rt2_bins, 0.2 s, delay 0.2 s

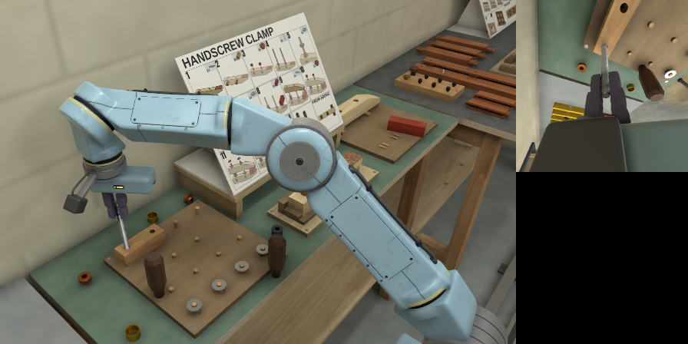R 627 234 134, -1 0 -100, -79 -61 0, 9. Base. Camera 14 556 665, 54 -62 -57, -76 -65 0

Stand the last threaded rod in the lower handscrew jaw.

0 127 128 133 128 128 128 255 128 128 128
